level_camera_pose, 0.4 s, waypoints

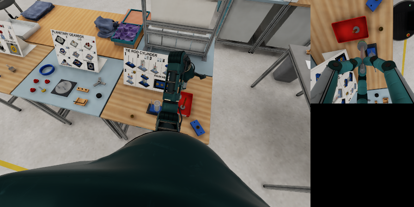R 152 610 468, 1 100 1, -83 1 -56, 5, tips 0 -10 152, 10 6 152, -10 6 152. Base. Camera 1720, 0 87 50, 100 0 0
R538653367501600501417501444005t500500500i500500500m500500500 B500500500

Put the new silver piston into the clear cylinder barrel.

R504655365500600500421500439025t499523486i468485475m533482472
